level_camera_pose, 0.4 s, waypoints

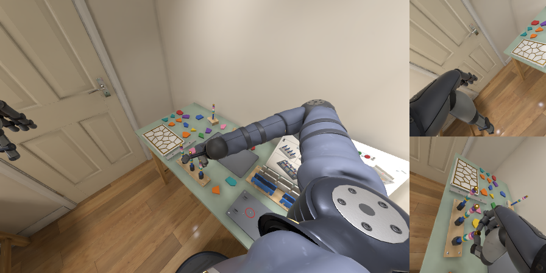R -16 522 379, -1 100 -1, -39 0 92, 3, tips 17 33 106, 19 58 108, 6 45 64, -10 42 58, -22 41 52. L -441 230 235, 0 100 0, 51 0 -86, 96, tips 15 12 123, 21 -106 124, 4 -106 125, -13 -107 122, -28 -104 102. Base. Head -31 44. Camera 669, 0 69 73, 100 0 0
R496630345499600499461500592003t500500500i500500500m500500500r500500500l500500500 L390557309500600500551500414096t500500500i500500500m500500500r500500500l500500500 B500500500 E500500

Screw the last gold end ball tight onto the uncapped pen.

R496631344500600501544500590001t500502498i500496499 L389558309 E501500
